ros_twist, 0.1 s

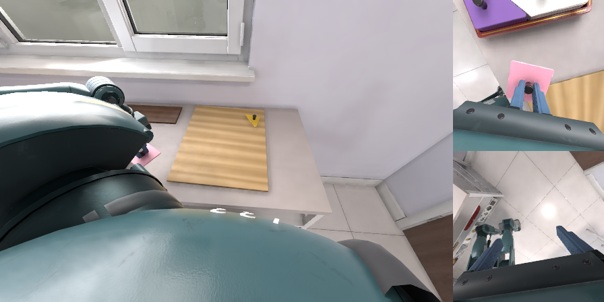R 287 -385 310, 0 0 -100, 0 -100 0, 110. L 173 483 112, 0 0 -100, 100 5 0, 16. Base. Head 40 50. Camera 88 49 525, 49 41 -77, 64 -77 0

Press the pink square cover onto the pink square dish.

right_twist: {linear: {x: 0.000, y: 0.000, z: 0.000}, angular: {x: 0.00, y: 0.00, z: 0.00}}
right_gripper: {position: 0.110}
left_twist: {linear: {x: -0.099, y: 0.144, z: 0.006}, angular: {x: -0.05, y: -0.03, z: -0.27}}
left_gripper: {position: 0.000}
cmd_vel: {linear: {x: 0.000, y: 0.000}, angular: {z: 0.00}}
head: {pan: 0.00, tilt: 0.00}
